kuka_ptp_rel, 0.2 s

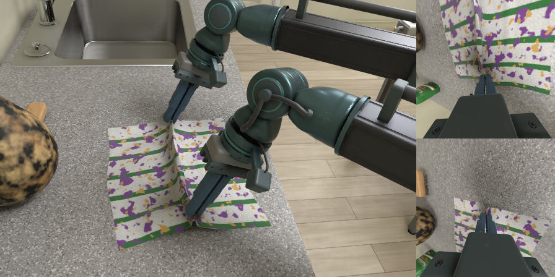R joints -13 185 196 16 -71 48, 876 82 35, 26 33 -91, -56 -71 -42, 3. L joints -1 60 107 -20 -75 -35, 682 239 36, 27 33 -90, -56 -71 -43, 2. Torso joints 672. Camera 457 549 515, 43 -63 -65, -79 -61 6

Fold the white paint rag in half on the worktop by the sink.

R: PTP_REL {A1 1.05, A2 -8.8, A3 -8.8, A4 5.87, A5 4.94, A6 -3.18}
R: GRIP(0.0)
L: PTP_REL {A1 -1.73, A2 -6.1, A3 -6.2, A4 -6.72, A5 2.93, A6 3.43}
L: GRIP(0.0)
